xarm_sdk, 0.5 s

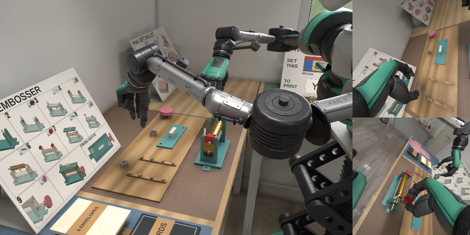R 421 -151 899, 0 0 -100, 35 94 0, 13, tips 15 32 124, 23 60 125, 6 61 125, -10 42 56, -22 42 51. L 639 59 915, 0 0 -100, -50 87 0, 40, tips 15 -19 124, 23 -74 125, 6 -74 125, -10 -40 66, -21 -39 60. Base. Camera 459 859 1295, 9 -90 -42, -99 -10 1
right.set_servo_cartesian([420.6, -151.0, 898.6, -179.8, 0.2, 159.6])
right.set_gripper_position(115)
right.move_thumb(15.1, 32.3, 124.0)
right.move_index(23.5, 60.0, 125.4)
right.move_middle(6.2, 60.6, 125.4)
right.move_ring(-10.0, 42.4, 55.9)
right.move_little(-21.9, 42.2, 50.9)
left.set_servo_cartesian([639.0, 58.9, 914.8, -179.9, 0.2, -150.0])
left.set_gripper_position(356)
left.move_thumb(14.8, -18.9, 124.1)
left.move_index(23.5, -73.9, 125.4)
left.move_middle(5.9, -74.3, 125.2)
left.move_ring(-9.5, -40.0, 65.6)
left.move_little(-21.0, -39.1, 59.8)
base.move(0.0, 0.0, 0.0)

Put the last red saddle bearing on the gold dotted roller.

right.set_servo_cartesian([410.9, -136.0, 892.2, -180.0, -0.2, 167.9])
right.set_gripper_position(0)
right.move_thumb(18.0, 59.4, 112.6)
right.move_index(21.1, 45.2, 120.0)
right.move_middle(5.4, 46.9, 119.3)
right.move_ring(-10.1, 42.6, 55.8)
right.move_little(-21.3, 41.7, 51.2)
left.set_gripper_position(352)
left.move_thumb(14.8, -19.5, 124.3)
left.move_index(23.2, -73.5, 125.3)
left.move_middle(5.8, -73.7, 125.2)
left.move_ring(-9.6, -40.1, 65.1)
left.move_little(-20.9, -39.1, 59.8)
